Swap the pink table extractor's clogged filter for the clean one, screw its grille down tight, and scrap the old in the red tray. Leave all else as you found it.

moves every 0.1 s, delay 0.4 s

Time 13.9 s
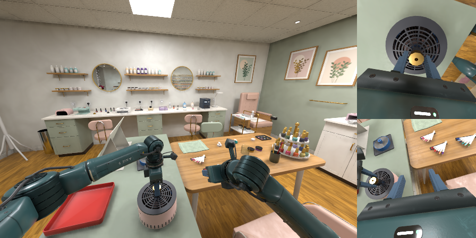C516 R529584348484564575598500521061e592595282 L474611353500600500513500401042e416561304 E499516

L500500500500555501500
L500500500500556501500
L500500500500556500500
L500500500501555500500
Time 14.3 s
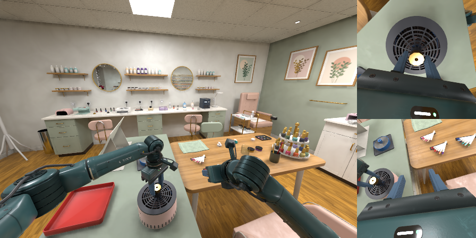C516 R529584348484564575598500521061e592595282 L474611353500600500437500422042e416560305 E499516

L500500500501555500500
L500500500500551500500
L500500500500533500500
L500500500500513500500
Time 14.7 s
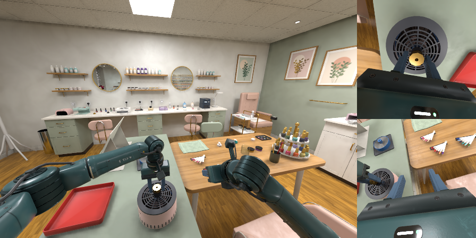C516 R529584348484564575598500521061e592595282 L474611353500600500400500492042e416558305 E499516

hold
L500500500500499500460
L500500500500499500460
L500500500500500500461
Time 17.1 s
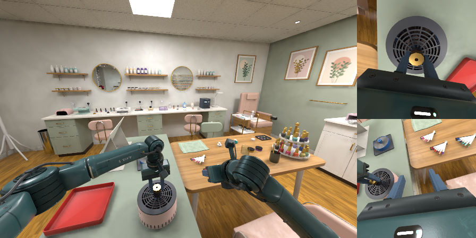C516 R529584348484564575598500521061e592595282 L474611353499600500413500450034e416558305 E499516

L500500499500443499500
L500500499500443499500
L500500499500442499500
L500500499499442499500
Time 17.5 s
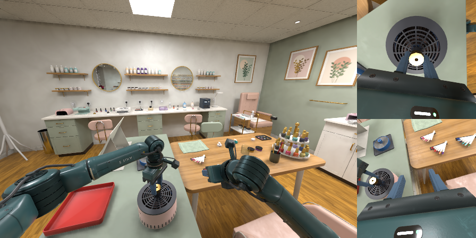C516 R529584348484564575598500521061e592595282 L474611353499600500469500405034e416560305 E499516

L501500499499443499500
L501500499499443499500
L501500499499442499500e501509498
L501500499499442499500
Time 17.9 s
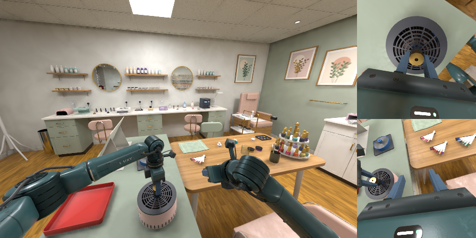C516 R529584348484564575598500521061e592595282 L474611353500600500550501413034e416561304 E499516

L501500499500443499500
L501500499500443499500
L501500499500443498500
L501500499500443498500
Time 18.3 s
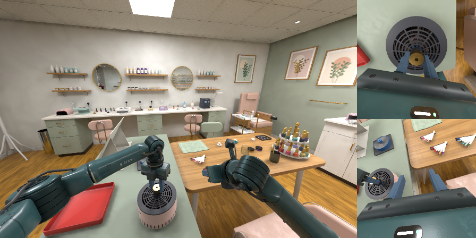C516 R529584348484564575598500521061e592595282 L474611353499600500598501479034e417564304 E499516

L501500499500442498500
L501500499500442499500
L501500499500446499500
L501500499500459499500
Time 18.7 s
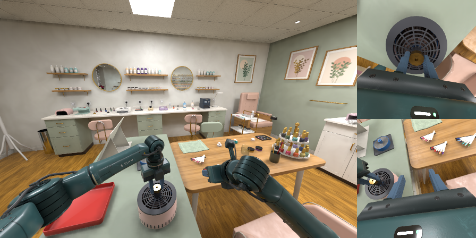C516 R529584348484564575598500521061e592595282 L474611353499600500581501558034e418566304 E499516

L501500499500475499514
L501500499500489499508
hold
hold
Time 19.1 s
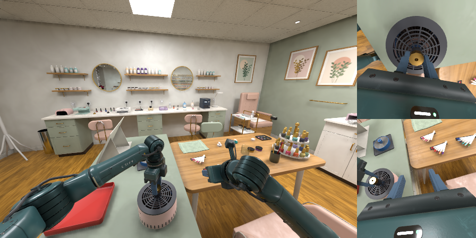C516 R529584348484564575598500521061e592595282 L474610353499600500515500599034e419569304 E499516

L500500500500504500500
L500500500500523500500
L500500501501544500500
L500499501501555500500
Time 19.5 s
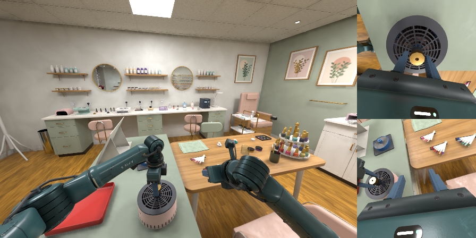C516 R529584348484564575598500521061e592595282 L474610353500600500500500600042e419570303 E499516

L500499500500557500500
L500500500500558500500
L500500500501557500500
L500500500501557500500
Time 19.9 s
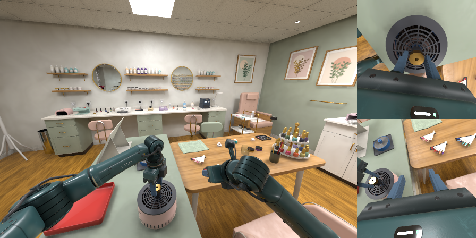C516 R529584348484564575598500521061e592595282 L474611353500600500541500591042e418568304 E499516

L500500500500557501500
L500500500501558500500
L500500500501558500500
L499500500500557500500
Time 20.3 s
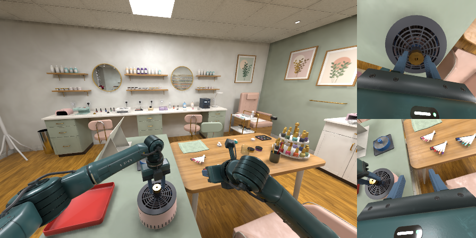C516 R529584348484564575598500521061e592595282 L474610353500600500595500530042e417565304 E499516

L500500500500557500500
L501500500500557500500
L500500500501557500500
L500500500501557500500
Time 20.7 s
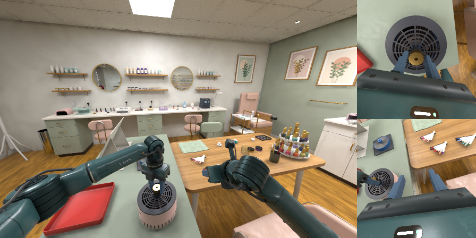C516 R529584348484564575598500521061e592595282 L474610353500600500586500449042e417563304 E499516

L500500500500558500500
L500500500500558501500
L500500500501557500500
L500500500501557500500
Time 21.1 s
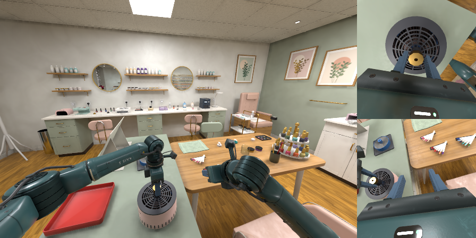C516 R529584348484564575598500521061e592595282 L474611353500600500520500402042e416561305 E499516

L499500500500557500500
L500500500500557500500
L500499500500557500500
L500500500501557501500
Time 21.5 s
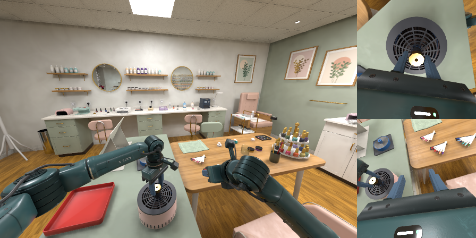C516 R529584348484564575598500521061e592595282 L474610353500600500440500420042e416559305 E499516

L500500500501554501500
L500500500500534500500
L500500500500513500500
L500500500500502500500
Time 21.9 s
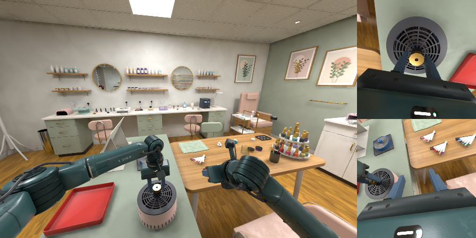C516 R529584348484564575598500521061e592595282 L474610353500600500400500501042e416557305 E499516

L500500500500500500460
L500500500500500500460
L500500500500500500464
hold
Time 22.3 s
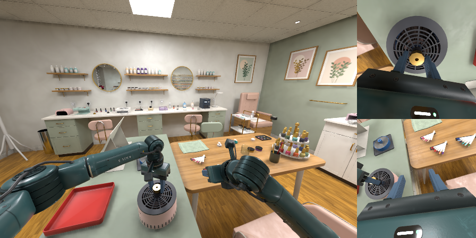C516 R529584348484564575598500521061e592595282 L474610353500600500405500531042e416557305 E499516

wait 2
L501500499500486500500
L501500499500470500500
L501500500499456499500
L501500500499448499500e502508500
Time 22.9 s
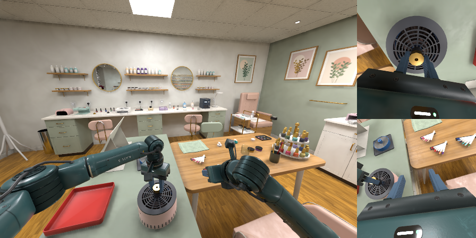C516 R529584348484564575598500521061e592595282 L474610353500600500405500531034e416557305 E499516

L501500500500444499500
L501500500500443499500
L500500500500443499500
L500500500500442499500
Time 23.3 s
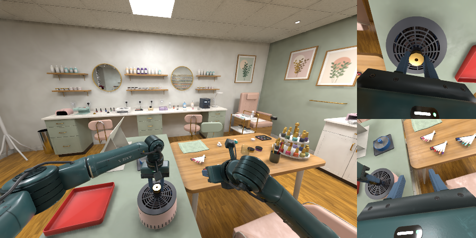C516 R529584348484564575598500521061e592595282 L474610353500600500403500474034e416558305 E499516

L500500500500442499500
L500500500500442499500
L500500499500443499500
L500500499499443499500
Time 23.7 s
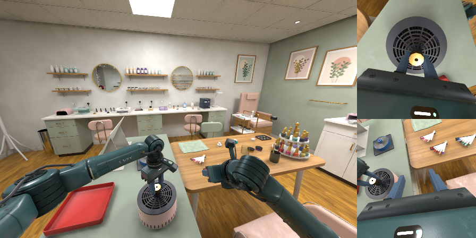C516 R529584348484564575598500521061e592595282 L474610353500600500445500417034e416560305 E499516

L500500499499443500500
L500500499499442500500
L500500499499443499500
L500500498499443499500
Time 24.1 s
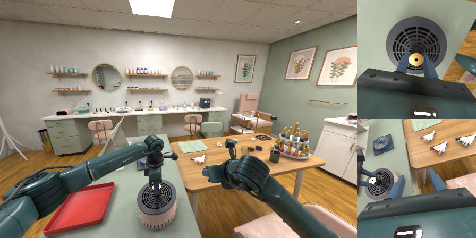C516 R529584348484564575598500521061e592595282 L474610353500600500526500403034e416561304 E499516

L500500498499443499500
L500500498499442499500
L501500498499442499500
L501500498499443499500
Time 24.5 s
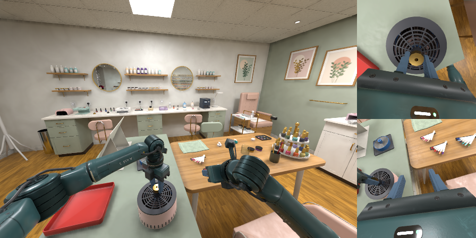C516 R529584348484564575598500521061e592595282 L474610353500600501589501454034e417563304 E499516

L501500498499443498500
L501500498500443498500
L501500498500443499500e502510498
L502500499500445499500
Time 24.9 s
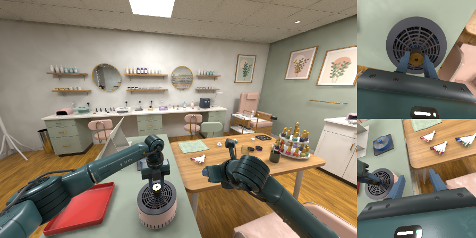C516 R529584348484564575598500521061e592595282 L474610353499600500593501536034e418564304 E499516

L502500499500457499500
L502500499500471499514
L502500499500485499508
hold
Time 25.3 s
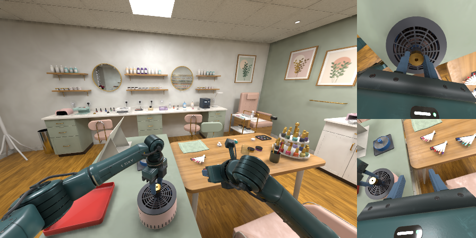C516 R529584348484564575598500521061e592595282 L473610353499600500536500593034e418567304 E499516

hold
L499500500500504500500
L500500500500523500500
L500500500501544500500
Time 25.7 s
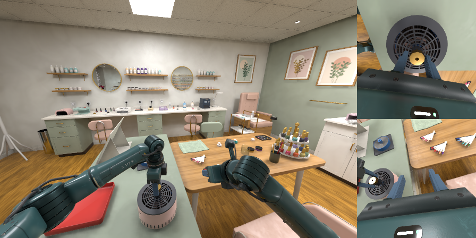C516 R529584348484564575598500521061e592595282 L474610353500600500500500600042e419569304 E499516

L500500500501555500500
L500499500500557500500
L500500500500558500500
L500500501501557500500
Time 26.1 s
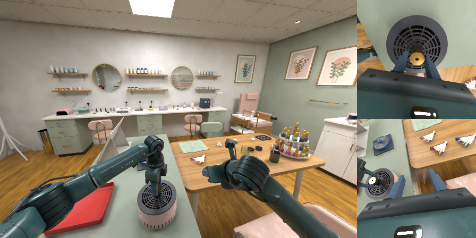C516 R529584348484564575598500521061e592595282 L474610353500600500522500598042e419569304 E499516

L500500500501557500500
L500500500500558500500
L500500500500558500500
L500500500501557500500
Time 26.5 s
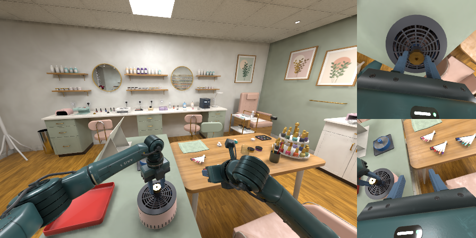C516 R529584348484564575598500521061e592595282 L474610353500600500592500540042e417565304 E499516

L500500500501557500500
L500499500501557501500
L500499500500558500500
L500500500500557500500
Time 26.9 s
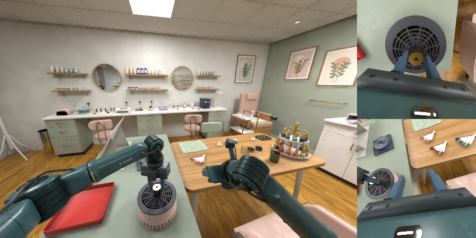C516 R529584348484564575598500521061e592595282 L474610353500600500595500468042e417563304 E499516

L499501500500557500500
L500500500501557500500
L500500500501558500500
L500500500500558500500
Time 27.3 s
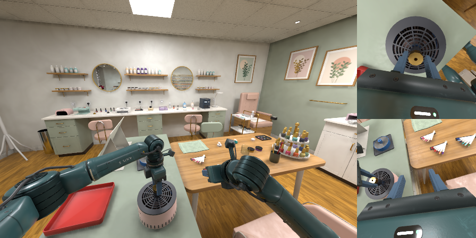C516 R529584348484564575598500521061e592595282 L474610353500600500539500408042e416561305 E499516

L500500500500557501500
L500500500501557500500
L500500500501557500500
L500499500500557500500
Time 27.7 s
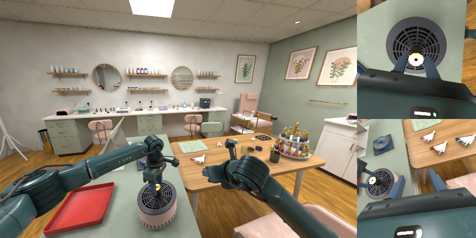C516 R529584348484564575598500521061e592595282 L474610353500600500458500409042e416560305 E499516

L500500500500557501500
L500500500500554501500
L500500500500534500500
L500500500500513500500
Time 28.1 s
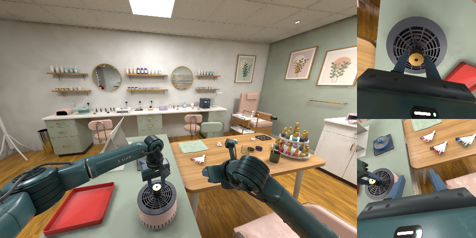C516 R529584348484564575598500521061e592595282 L474610353500600500405500470042e416558305 E499516

hold
L500500500500500500460
L500500500500500500460
L500500500500500500460
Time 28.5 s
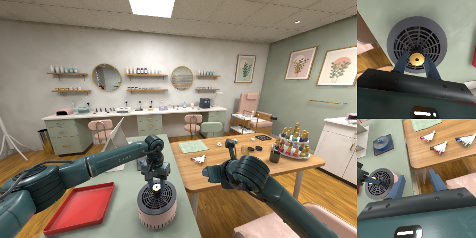C516 R529584348484564575598500521061e592595282 L474610353500600500405500531042e416557305 E499516

hold
hold
hold
L501500500500486500500
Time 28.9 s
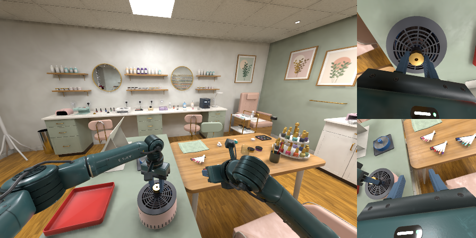C516 R529584348484564575598500521061e592595282 L474610353500600500405500531034e416557305 E499516

L501500500500470499500
L501500500500456499500
L501500500500448499500
L501500500500443499500
L501500500500442499500
L500500500500443500500e500506499
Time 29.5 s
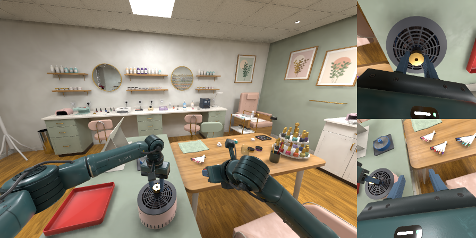C516 R529584348484564575598500521061e592595282 L474610353500600500400500504034e416557305 E499516

L500500500499443499500
L500500500499443499500
L500500500500442500500
L500500499499442500500
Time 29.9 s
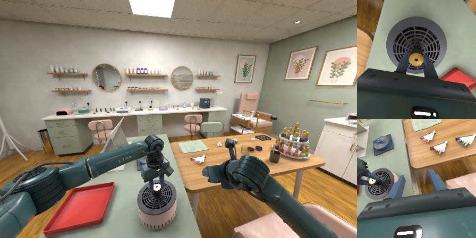C516 R529584348484564575598500521061e592595282 L474610353500600500429500429034e416559305 E499516

L500500499499443500500
L500500499499443500500
L500500499499443499500
L500500498499443499500
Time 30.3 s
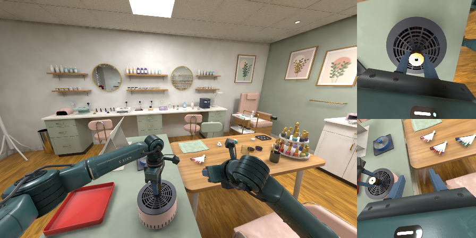C516 R529584348484564575598500521061e592595282 L474610353500600500505500400034e416560305 E499516

L500500498499443499500
L500500498499442499500
L500500498499443499500e502509499
L501500498499443499500
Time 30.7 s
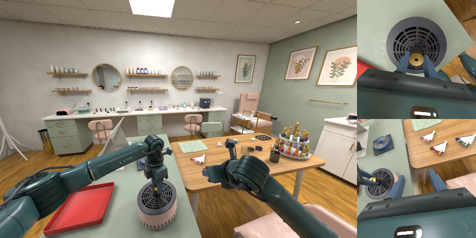C516 R529584348484564575598500521061e592595282 L474610353500600501571501429034e417561305 E499516

L501500498499443499500
L501500498499443498500
L501500498500442498500
L501500498500442499500
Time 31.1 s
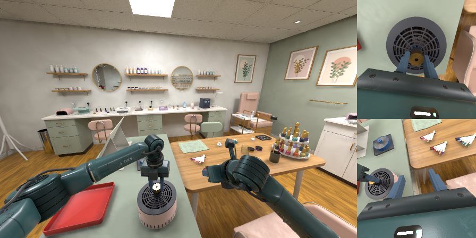C516 R529584348484564575598500521061e592595282 L474610353499600501600501505034e417564304 E499516

L502500499500445499500
L502500499500457499500
L502500499500471499515
L502500499500485499508
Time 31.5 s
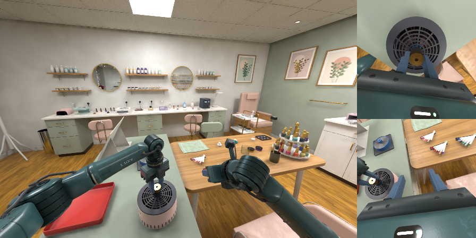C516 R529584348484564575598500521061e592595282 L473610353499600500563500578034e418566304 E499516

hold
hold
L500500500500504500500
L500500500500523500500
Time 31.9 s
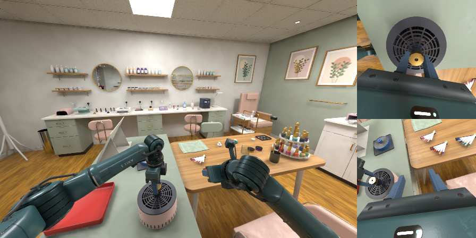C516 R529584348484564575598500521061e592595282 L474610353499600500504500600036e419568304 E499516

L500500500501544500500
L500500500501555500500
L500500500500557500500
L499499501500557500500
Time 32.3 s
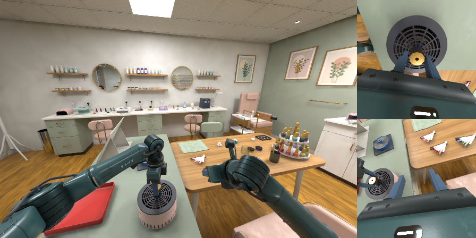C516 R529584348484564575598500521061e592595282 L474610353500600500502500600042e419569304 E499516

L499500501501558500500
L500500500501557500500
L500500500501558501500
L500500500500557501500
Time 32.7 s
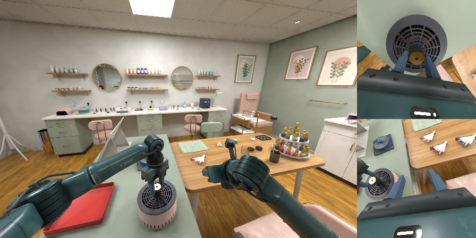C516 R529584348484564575598500521061e592595282 L474610353500600500575500566042e418565304 E499516

L500500499500557500500
L501500500500558500500
L500500500501558500500
L500500500501557500500
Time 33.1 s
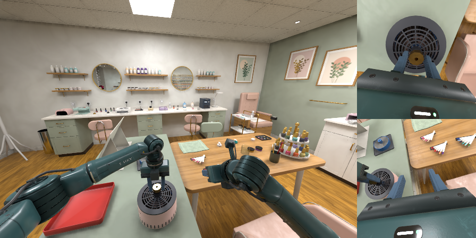C516 R529584348484564575598500521061e592595282 L474610353500600500600500499042e417563304 E499516

L500500500500557500500
L500500500500558500500
L500500500500558500500
L500500500501557500500
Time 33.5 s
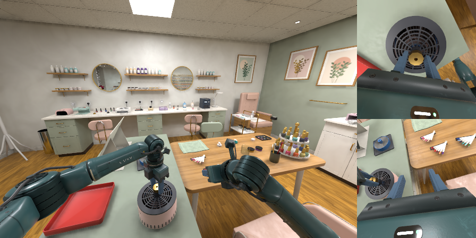C516 R529584348484564575598500521061e592595282 L474610353500600500566500425042e416561305 E499516

L500500500501557500500
L500500500500557501500
L500500500500557501500
L500499500500558500500
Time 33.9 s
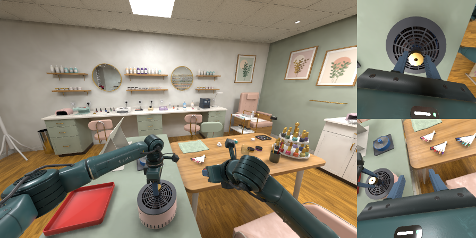C516 R529584348484564575598500521061e592595282 L474610353500600500488500401042e416560305 E499516

L500499500500558500500
L500500500501557500500
L500501500501553500500
L499500500500534500500
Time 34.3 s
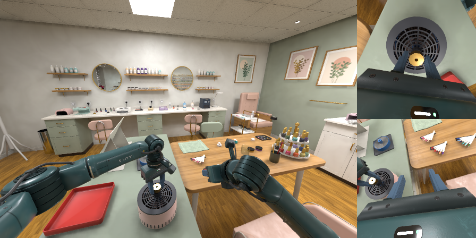C516 R529584348484564575598500521061e592595282 L474610353500600500419500442042e416558305 E499516

L500500500500513500500
hold
L500500500500500500460
L500500500500500500460
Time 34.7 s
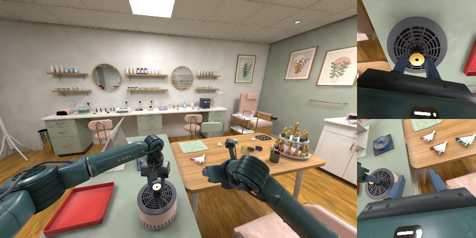C516 R529584348484564575598500521061e592595282 L474610353500600500402500520042e416557305 E499516

L500500500500500500462
hold
hold
hold
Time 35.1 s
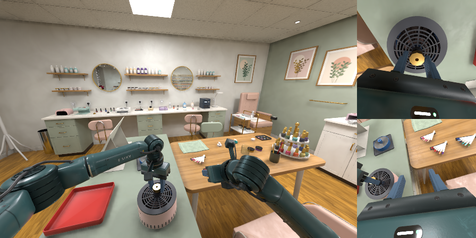C516 R529584348484564575598500521061e592595282 L474610353500600500405500531038e416557305 E499516

L501500500500486500500
L501500500499470500500
L501500500499456500500
L501500500500448500500
L501500500500444500500
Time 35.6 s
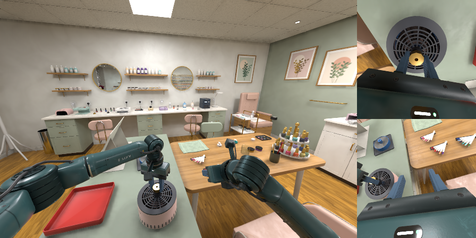C516 R529584348484564575598500521061e592595282 L474610353500600500404500530034e416557305 E499516

L501500500500442499500
L500500500500442499500e501507500
L500500500500442499500
L500500500500443499500
